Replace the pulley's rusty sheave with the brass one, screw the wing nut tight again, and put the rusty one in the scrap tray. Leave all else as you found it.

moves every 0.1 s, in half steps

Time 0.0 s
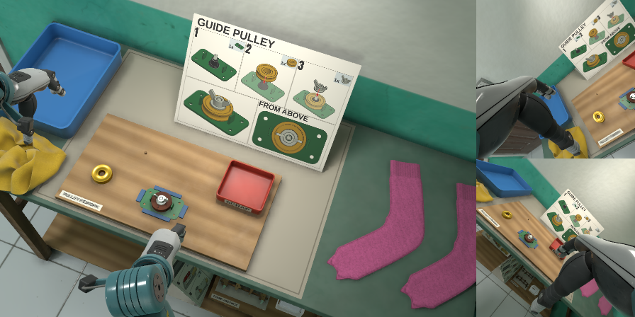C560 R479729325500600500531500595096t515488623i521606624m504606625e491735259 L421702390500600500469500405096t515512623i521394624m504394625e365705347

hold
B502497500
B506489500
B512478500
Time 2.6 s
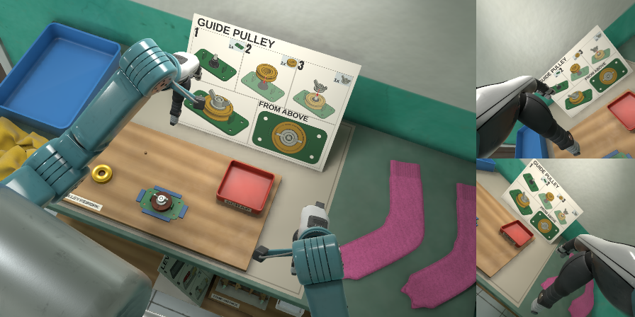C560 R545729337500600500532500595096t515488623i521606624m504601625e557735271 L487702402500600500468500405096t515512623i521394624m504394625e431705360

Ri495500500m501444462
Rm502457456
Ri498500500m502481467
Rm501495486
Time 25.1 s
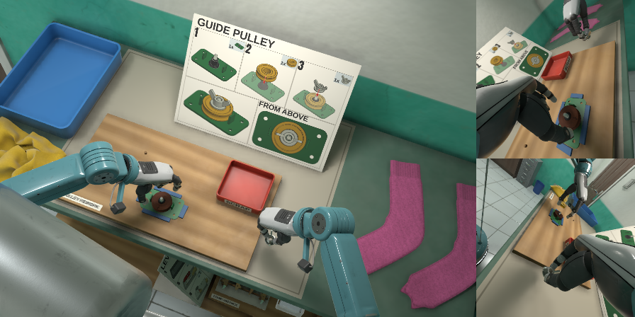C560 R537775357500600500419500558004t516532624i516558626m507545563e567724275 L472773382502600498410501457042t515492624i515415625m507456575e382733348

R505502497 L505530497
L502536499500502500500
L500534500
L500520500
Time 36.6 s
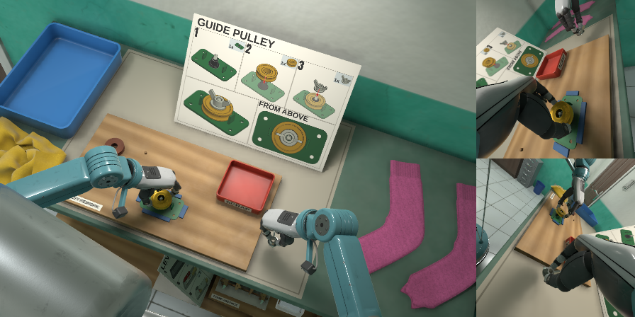C560 R538775357500600500419500558004t515532624i516558626m507545563e567724274 L472777382500600500409500460028t515484624i514427625m507455563e383734347

L502514499
L502516499
L500514500
hold
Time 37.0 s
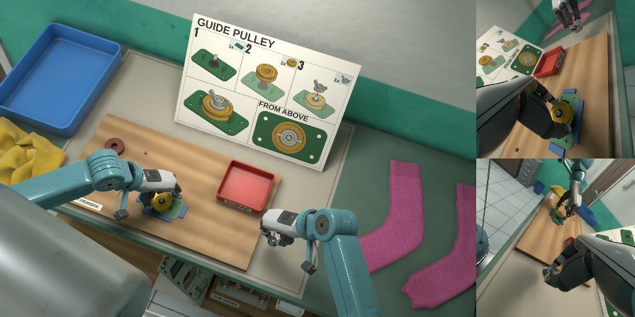C560 R538775357500600500419500558004t515532624i516558626m507545563e567724274 L473780382500600500408500460028t515484624i514427625m507455563e383734346

hold
Lt500479496
hold
L500500500t500484497i503515497
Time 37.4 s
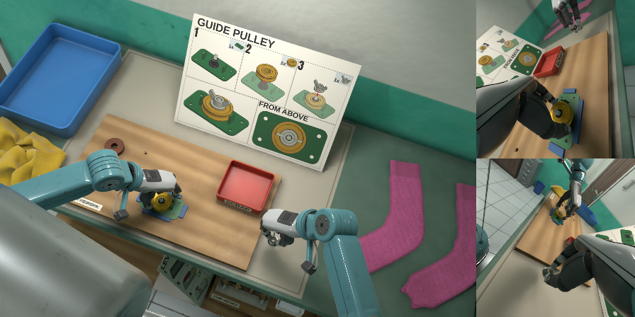C560 R538775357500600500419500558004t515532624i516558626m507545563e567724274 L473780382500600500408500460028t515484624i514427625m507455563e383734346

Lt500495499i501505499
L500498500t501501500i500499500
Lt501501500i499499500
Lt501502500i500498500
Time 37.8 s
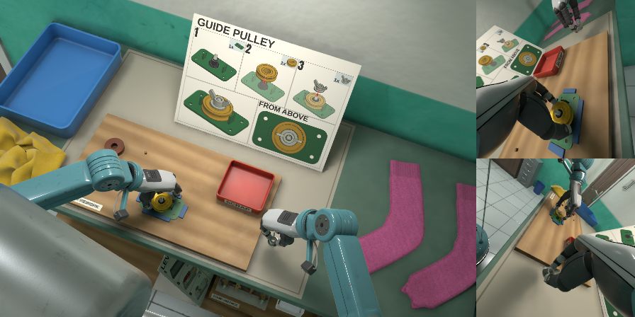C560 R538775357500600500419500558004t515532624i516558626m507545563e567724274 L473780382500600500409500460032t515486624i514424625m507455563e383734346

Lt500502500i500498500
Lt500505500i500493500m500500502
Lt500505500i500493500m500501506
L500500500t500502500
Lm500500506
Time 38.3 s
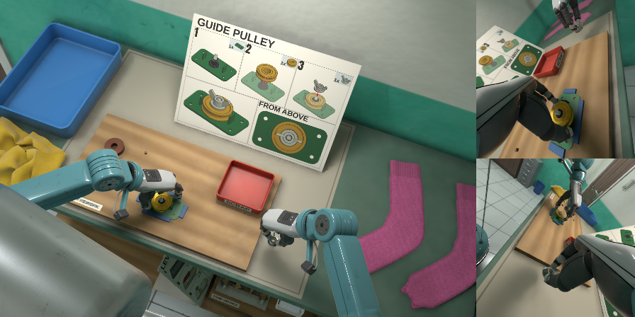C560 R538775357500600500419500558004t515532624i516558626m507545563e567724274 L473780382500600500409500460039t515491624i514418625m507456568e383734346

L500498500m500500506
L500486500
L501472502
L496468502499496498500
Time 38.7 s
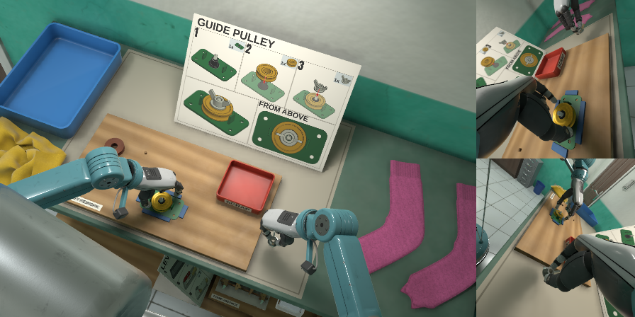C560 R538775357500600500419500558004t515532624i516558626m507545563e567724274 L473777382500600500409500460039t515490624i514417625m507456574e383734347

L493470503496492497500i501500500
L491480504492486493500
R498500501 L489492505487478486500
R487498506 L488500503483474484500
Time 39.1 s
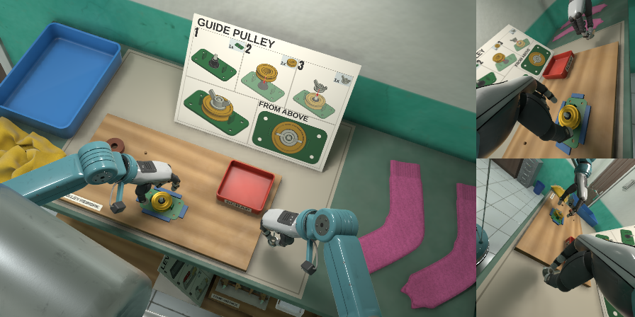C560 R538775357500600500419500558004t515532624i516558626m507545563e567724274 L471772383506600494413503450039t515490624i515417625m507456574e381734346

R472494511 L487500504483474484500
R447488519 L485500505486474485500
R423484529 L485502505486472485500
R408480536 L485502505483472484500
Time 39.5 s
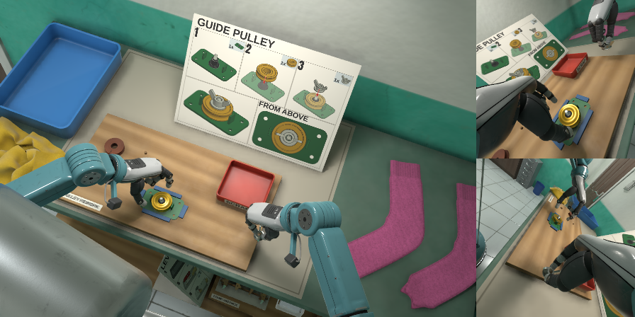C560 R527773360500600500419500558004t515532624i516558626m507545563e564726279 L469772383520597486426506433039t515490624i515417625m507456574e377736341

R406478539 L485502505483472484500
R406478539 L485504505485472483500
R405480537 L487506504485472483500
R405480537 L487506504486474485500
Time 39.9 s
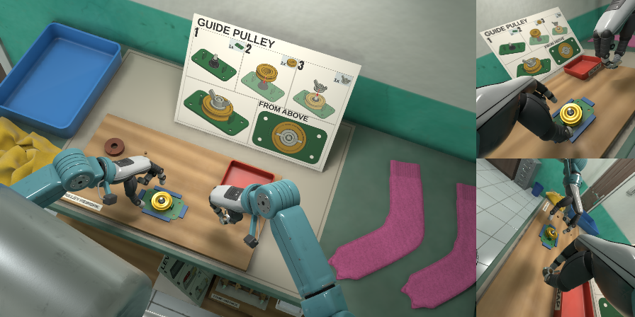C560 R507769368500600500419500558004t515532624i516558626m507545563e555729291 L466773384536591480442505419039t515490624i515417625m507456574e374739334

R405480537 L487506506486474485500
R403484538 L488506503484474485500
R403488538 L490508503486476485500
R409500537t501508499i502491497 L492506502490482489500
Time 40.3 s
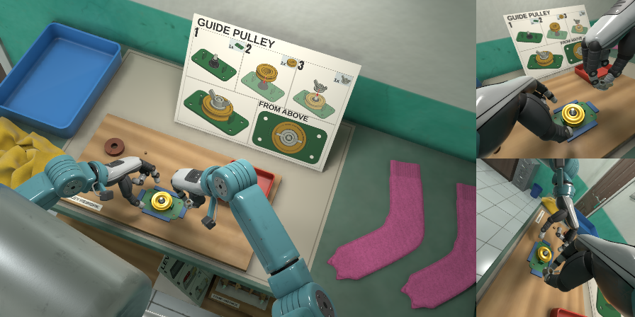C560 R486766376500600500419500558004t515532624i516558626m507545563e542730304 L464774385550584479458502409039t515490624i515417625m507456574e373742328

R419512535t501510498i502489496 L494504501493488495500
R439516525t501512497i502488495 L498502501496494497500
R460512515t502513496i502487495m500500499
R482506504t502514496i502487495
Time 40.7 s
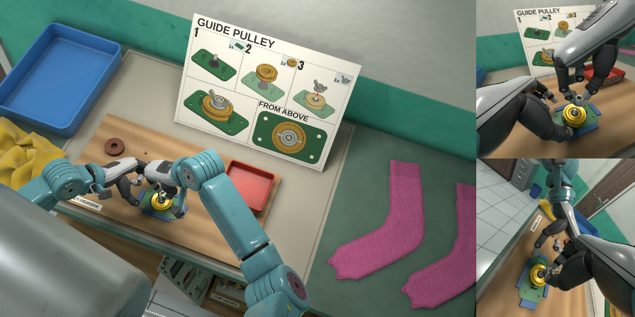C560 R472768382500600500419500558004t515532624i516557625m507545563e531729310 L463774386554582479464500407039t515490624i515417625m507456574e373743326

R496502500t501509497i501491497
Rt501507498i501493498
R500500500m500500501
L500502500t500497500i500503500
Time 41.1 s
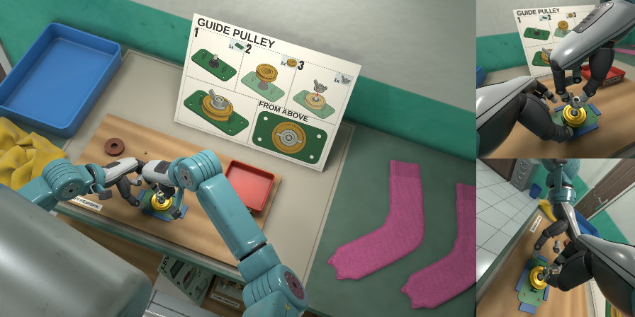C560 R472768382500600500419500558004t516532624i516558625m507545563e531730310 L463774385554582479464500407039t515490624i515417625m507456574e373743326

R499504503 L502508499t500492500i500509500
R499510503 L504516500t500488500i500512500
R499514503 L503518501t500489500i500512500
R501514502 L501518502t500490500i500505500
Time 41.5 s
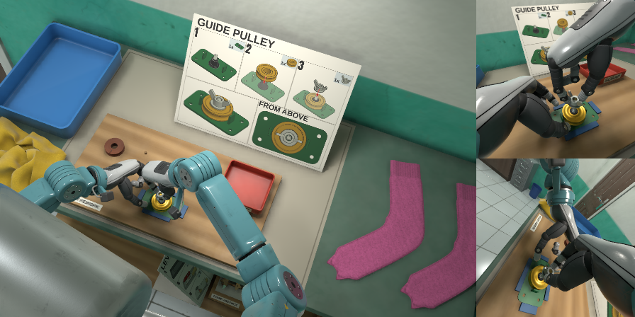C560 R472770382500600500419500558004t516532624i516558625m507545563e530730310 L464777386554582479463500407023t515480624i515428625m507456574e373743326

R501512502 L500518500t500498500i500504500
R501512502 L499516498t500497500
L497516499t500499500i500503500
L496514502t501492498i501508498m500500499
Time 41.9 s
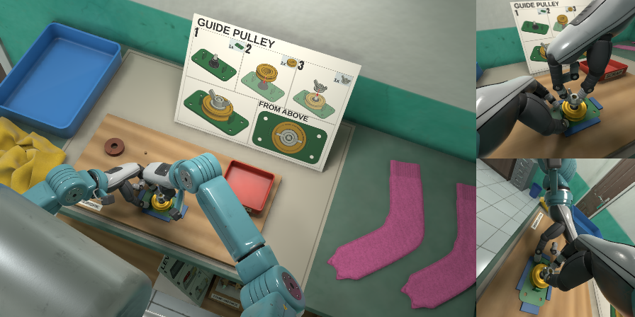C560 R472773383500600500419500558004t516532624i516558625m507545563e530730310 L464781385554582479464500407017t515476624i516432625m507456574e374744325

L495512503t500499500i500501500m499500501
L495516503t499493499i500505499m500500499
Lt499491498i501507498m500500497
L496514502t498489498i500508498
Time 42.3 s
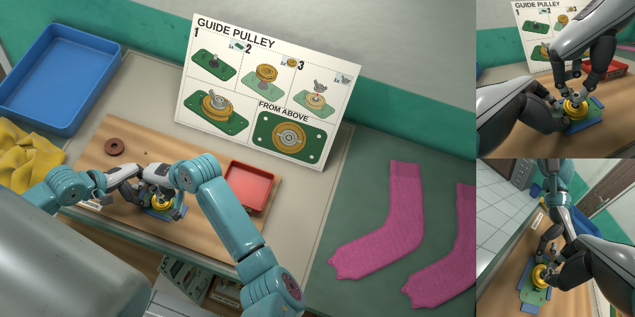C560 R472772383500600500419500558004t516532624i516558625m507545563e530730310 L463781386554581479463500407009t518471624i516438624m506456573e373743325

Lt498493498i500505499m500500497
Lt497498500i499500501m500500497
Lt496500501i499496502m500500497
R501504502 Lt496501501m500500497
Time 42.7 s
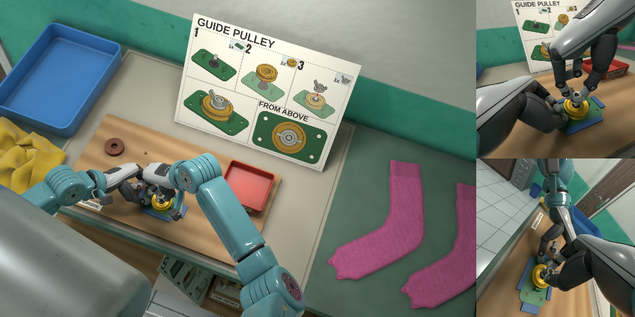C560 R472773383500600500419500558004t516532624i516558625m507545563e530730310 L463782386554581479464500407002t519467623i517444623m507456568e373743325

R500508500 Lt496502501i499494502
R500510500 Lm500500501
R501508502 Lt496503501i499494502m500500502
R501508502 Lt496504501i499493502m500500503
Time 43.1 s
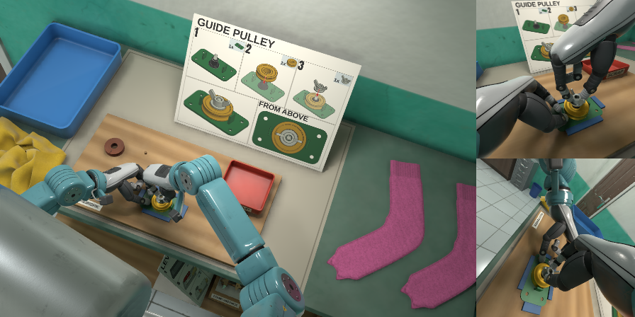C560 R472774383500600501419500558004t516532624i516558625m507545563e529731310 L463782386554581479464500407003t519467624i517443623m507456568e373743325

R500510500 Lm500500503
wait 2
Lm500500501
hold
Rt500505499i501494498 Lm500500501
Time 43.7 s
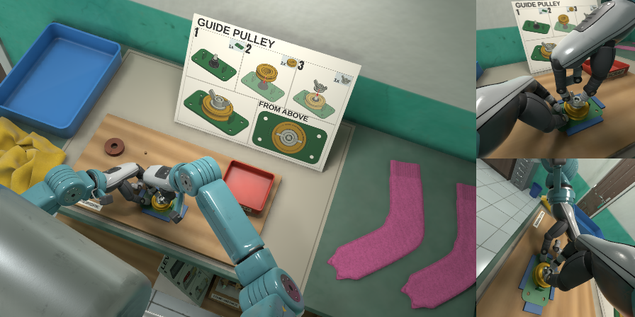C560 R472775382500600501419500558004t516532624i516558625m507545563e529731309 L463781386554581479464500407004t519468624i517442624m507456571e373743325

R501502502t500502500i500498500
Rt500499500i500501500
Rt500499500i500502500
R501504502t500498500i500502500
Rt500498500i499503500
Rt500494500i499508500m500499502
Rt500489500i499515500m500500502
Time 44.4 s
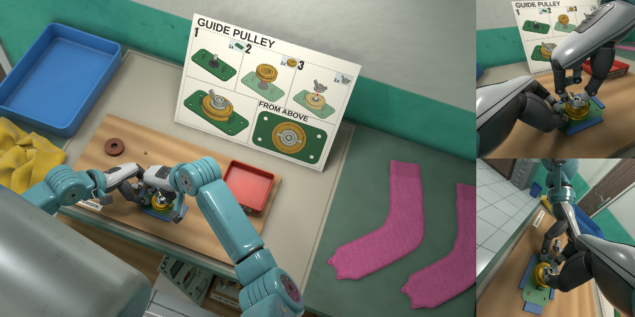C560 R472776383500600500419500558010t515528625i515562625m507545564e529731309 L463781386554581479464500407004t519468624i517442624m507456572e373743325

Rt500486500i500519499m500497505
R501500502t500491500i500512500m499499507
Ri500505500m499499507
Rm499501505
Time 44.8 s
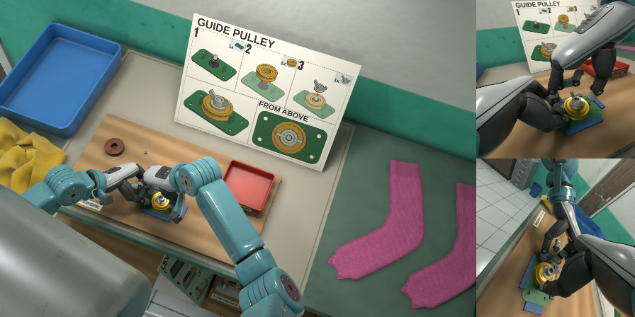C560 R472776383500600500419500558029t515516625i515579625m506543571e529731309 L463781386554581479464500407004t519468624i517442624m507456572e373743325

R504500498i500499500m500501503
R518494491504494509500
R532492484510490515500
R536496492513488518500
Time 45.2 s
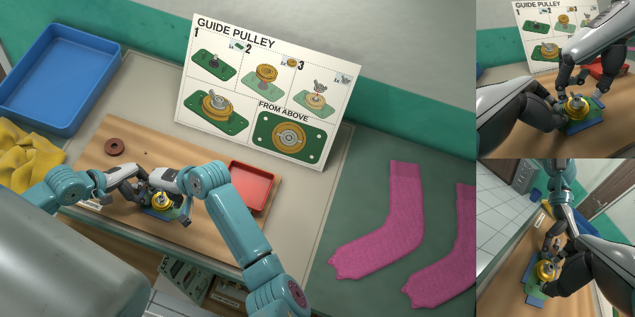C560 R475774381494600504417493555030t515516625i515578625m506544574e534732306 L463781386554581479464500407004t519468624i517442624m507456572e373743325

R532504502511486519500
R530508508508486516500
R534508506505486511500
R530506499503488505500i500496500
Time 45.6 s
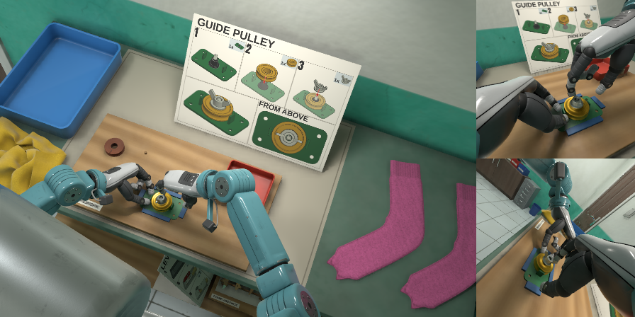C560 R481775381482598509413480545032t515516625i515582625m506544574e538733303 L463781386554581479464501407004t519468624i517442624m507456572e373744325

R522504490501488502500i500494500
R512502483500486500500
R504502480499486498500i500493500
R494502478499486498500i501493500
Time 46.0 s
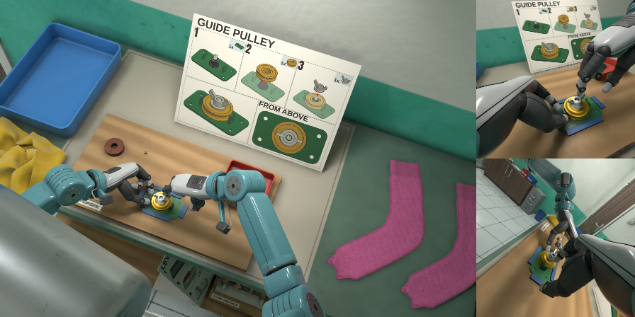C560 R484775379481598508409479537031t515516625i514579626m506544574e540732302 L463781386554581479464500407004t519468624i517441624m507456572e373743325

R484502481500486500500
R477502485498484501500
R471500492498484501500
R472502502499486498500i501501500
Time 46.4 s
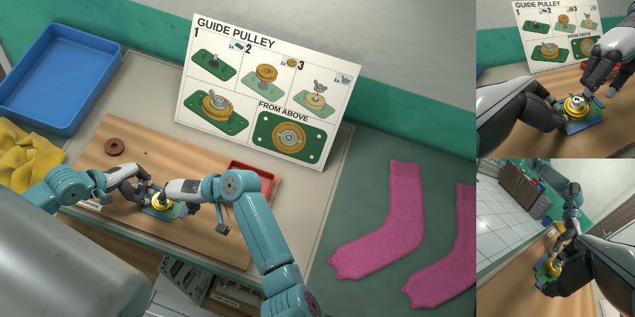C560 R480775375480598506406479527027t515516625i515572625m506544574e538732303 L463781386554581479464500407004t519468624i517441624m507456572e373743325

R477502511499486498500i501503500
R483502519500486500500i500505500
R488502526500486500500i500507500
R497502530500486500500i499508500
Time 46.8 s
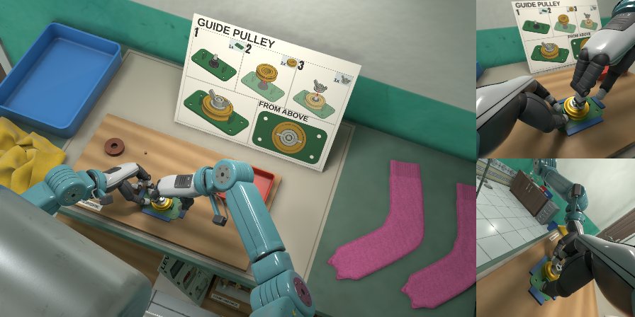C560 R477776378480598504404479519027t515516625i516572625m506544574e533730309 L463781386554581479464501407004t519468624i517441624m507456572e373743325

R506500535500488500500i499508500
R516498532500494500500i498506500
R523498529
R525500519i498500500
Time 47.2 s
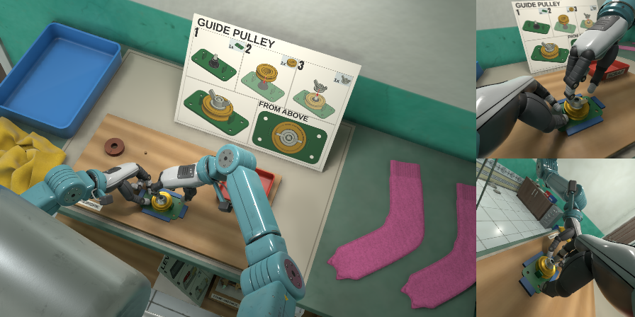C560 R478776383479598502403479511032t515516625i516583625m506544574e529725316 L463781386554581479464501407005t519468624i517441624m507456572e373744325

R528500511i498497500
R528502502i499495500
R526502494i499493500
R517502485i500491500
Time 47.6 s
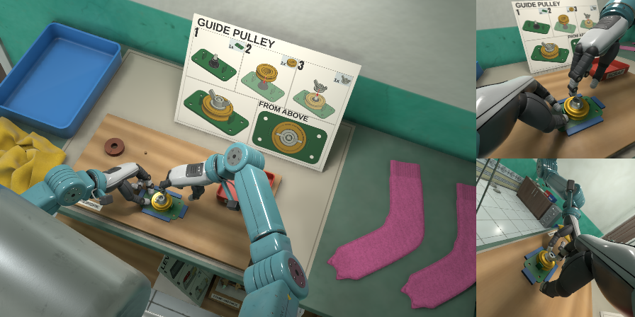C560 R483776384479598503403479511033t515516625i514585625m506544574e531724315 L463781386554581479464501407005t519468624i517441624m507456572e373743325

R509502478i501490500
R499502474i502491500
R491502473i502492500
R484502477
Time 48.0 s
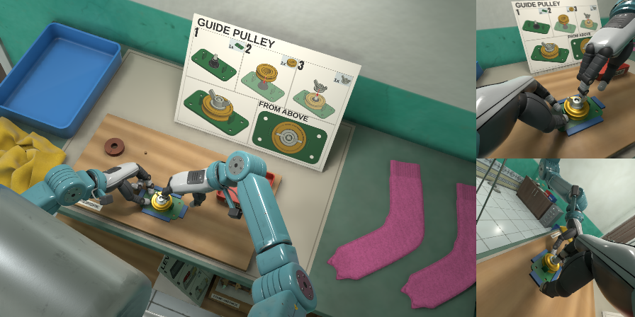C560 R483775379479598503403479512029t515516625i514576625m506544574e535728310 L463781386554581479464500407005t519468624i517441624m507456572e373743325

R478502482i502496500
R471500492i502500500
R471500501i501503500
R477502511i501505501
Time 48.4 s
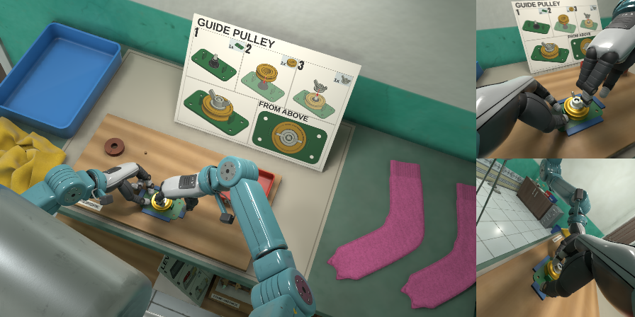C560 R478776377479598503403479512026t515516625i516570625m506544574e534729309 L463781386554581479464500407005t519468624i516441624m507456572e373743325

R485502520i500507501
R493502526i499508501
R501502529i499508500
R509500531i498507500
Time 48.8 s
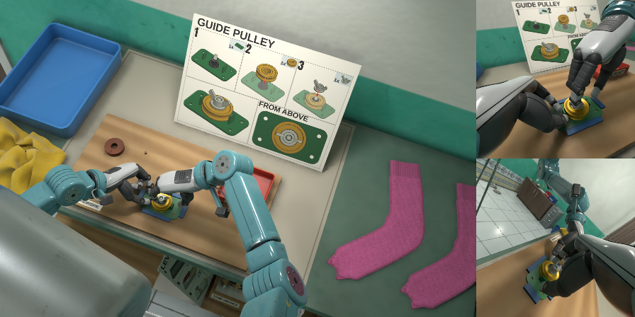C560 R476776380479598502403479511029t515516625i517576626m506544574e530727313 L463781386554581479464501407005t519468624i516441624m507456572e373743325

R517500530i498505500
R522500523
R528502516i498499500
R529502506i498496500
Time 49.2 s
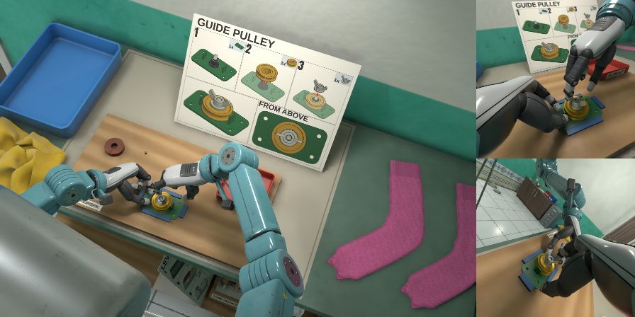C560 R480776384479598502403479511033t515516625i515585626m506544574e529724316 L463781386554581479464501407005t519468624i516441624m507456572e373744325

R527500496i499494500
R521502488i500492500
R515502480i501491499
R506502475i501490499
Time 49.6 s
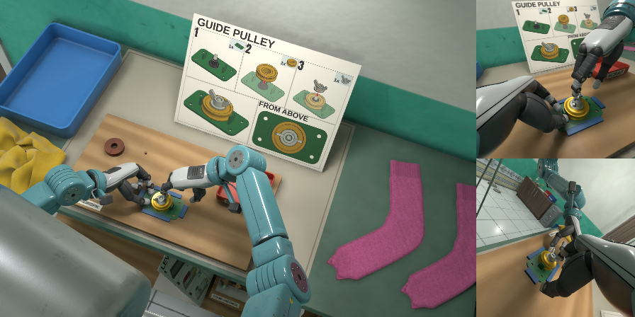C560 R483776382479598503403479512032t515516625i513583625m506544574e533726313 L463781386555581479464501407005t519468624i517441624m507456572e373743325

R496502473i502491499
R486502476i502493500e515512481
R479504479i502495500
R475504485i502497500
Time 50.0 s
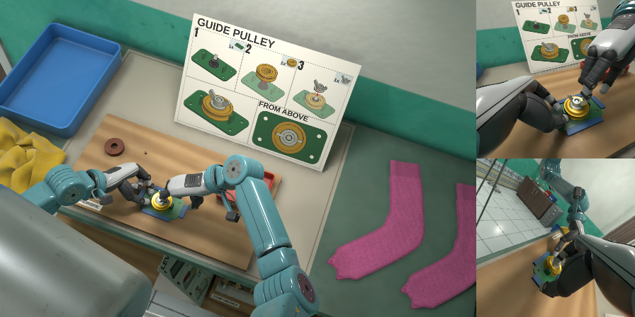C560 R481776377479598503403479512027t515516625i515572625m506544574e536729309 L463781386554581479464500407005t519469624i516441624m507456572e373744325

R473502495500498500500i501501501
R474502506i501504501
R478502515i500506501
R489502523i500507501
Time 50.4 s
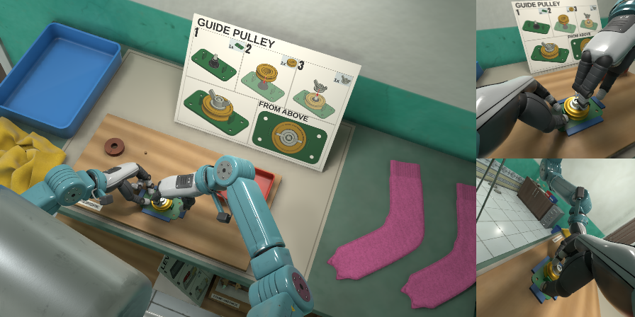C560 R477776378479598503403479511026t515516625i516571625m506544574e533729311 L463781386554581479464501407005t519468624i516441624m507456572e373744325

R495502527i499508501
R506500530i499508500
R515500531i498506500
R522498527
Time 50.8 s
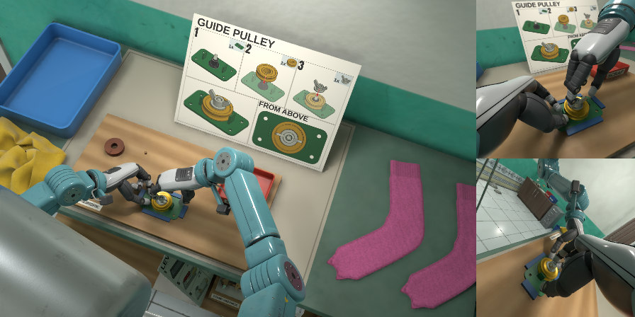C560 R477777382479598502403479511031t515516625i516581626m506544574e529726315 L463781386554581479464501407005t519468624i516441624m507456572e373744325

R526498521
R528500511i498498499
R526500503i499495499
R523502493i499493499
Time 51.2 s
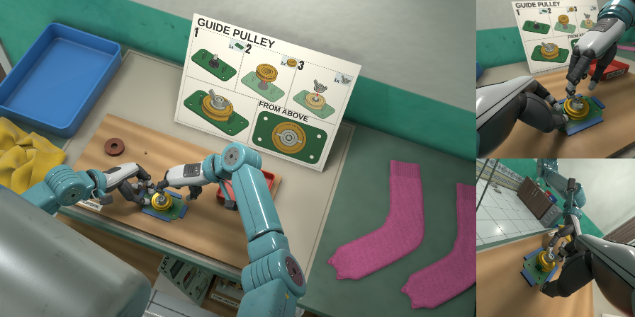C560 R481776384479598503403479511033t515516625i514585625m506544574e530724316 L463781386554581479464501407005t519468624i516441624m507456572e373744325

R519502484i500492500
R512500479i501491500
R503500474i502490500
R491502473i502492500
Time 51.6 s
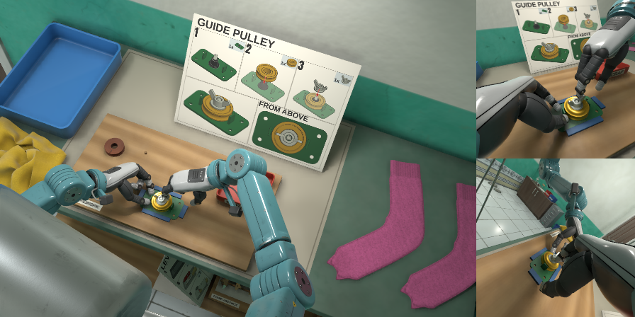C560 R483776380479598503403479512031t515516625i513579625m506544574e534727312 L463781386554581479464500407005t519469624i516441624m507456572e373744325

R484502477i502494500
R478502482i502496500
R474502488
R473502500i501502500
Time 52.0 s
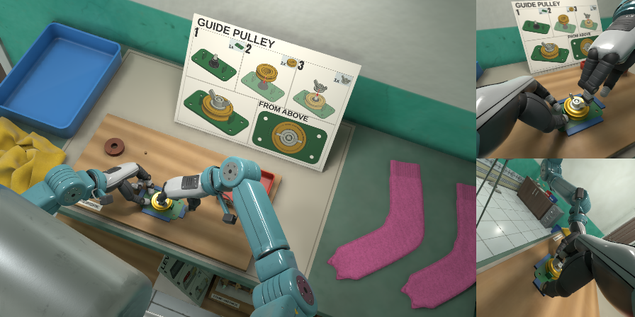C560 R480776376479598503403479512026t515516625i515571625m506544574e535729309 L463781386554581479464501407005t519469624i516441624m507456572e373744325

R478502509i501505501
R485502520i501507501
R491502527i500508501
R499500530i499508501
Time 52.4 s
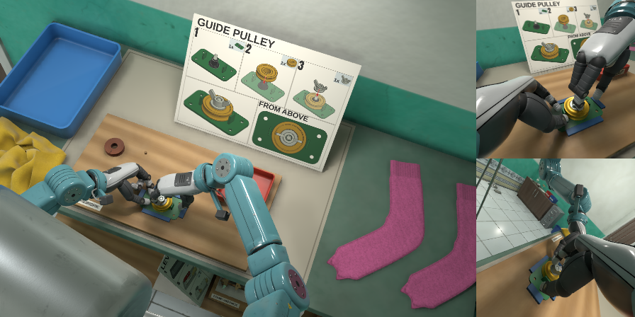C560 R476777379479598502403479511027t515516625i517573625m506544574e531728312 L463781386554581479464501407005t519469624i516441624m507456572e373744325

R505498529501502497500i498507500
R494498521501502488500i498506500
R479498508498502479500
R473498500496502473500i498501500
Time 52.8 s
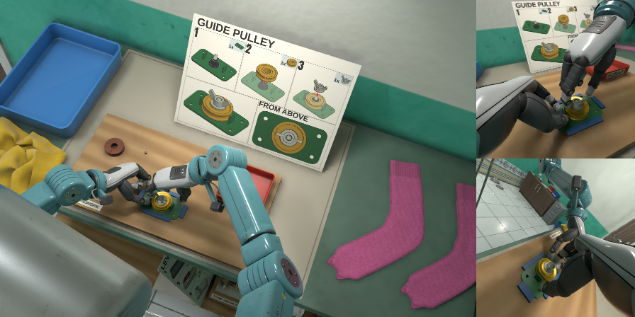C560 R475776382487599502402487511031t515516625i515581626m506544574e528725316 L463781386554581479464501407005t519469624i516441624m507456572e373744325

R479496497496500473500i500498500
R488496499498500483500i500497500
hold
Ri500498500
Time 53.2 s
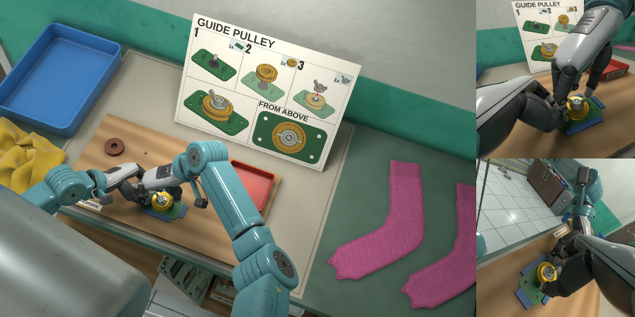C560 R472776382500600501401500512030t515516625i515579626m506544574e526723318 L463781386554581479464501407005t519469624i516441624m507456572e373744325

hold
Rt500503500i500497500 L499512498t497503500i499495501m500500501
R501502502t500508500i500492500 L497500499t496508501i498490502
R499504503t500512500i500487500 L497486499499502503500t496517501i498481502m499500502
Rt500512500i500487500 L495468507501504502500t498521501i499477501
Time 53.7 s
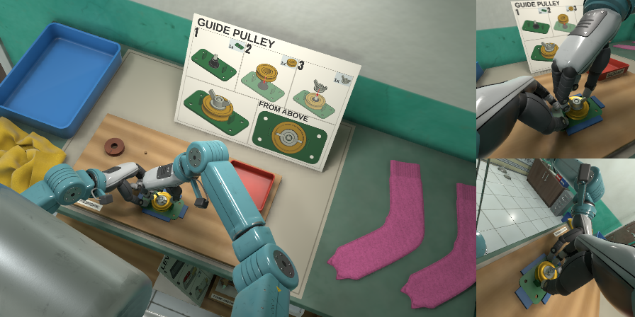C560 R472776382500600500401500512020t515522625i515571626m506544574e526724318 L463780386553582478463500407016t516475625i515432626m507456573e373743326

R500500500500504500500t500502499i500496499 L492458515504506505500t499516500i500483500
R500500500500522500500t500510497i501489497m500500499 L485470525509514509500
R500502500499546498500t499503500i500497500m500500501 L481484534513524514500
R500502500499574498500t500506499i501493499m500499500 L475492541516528515500
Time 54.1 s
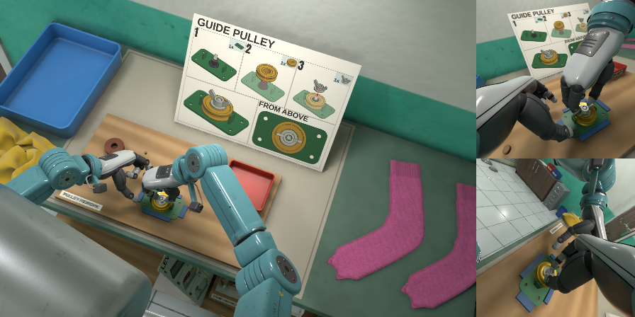C560 R472776382500600500404500528007t515531623i516562625m506544573e528726315 L459774391546586479454503412040t515491625i515415626m506456574e370739333

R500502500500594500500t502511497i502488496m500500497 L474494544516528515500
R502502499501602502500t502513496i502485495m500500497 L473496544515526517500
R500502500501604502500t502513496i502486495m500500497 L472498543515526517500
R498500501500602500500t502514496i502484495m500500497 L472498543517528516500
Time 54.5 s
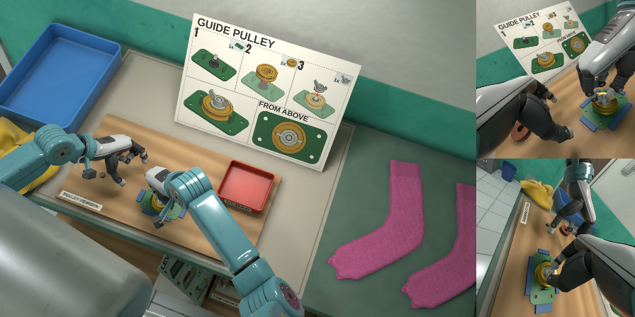C560 R472776382500600500446500584003t513533623i516559624m506544571e528735305 L453774400531593481436506423041t515491625i515415626m506456574e369732342

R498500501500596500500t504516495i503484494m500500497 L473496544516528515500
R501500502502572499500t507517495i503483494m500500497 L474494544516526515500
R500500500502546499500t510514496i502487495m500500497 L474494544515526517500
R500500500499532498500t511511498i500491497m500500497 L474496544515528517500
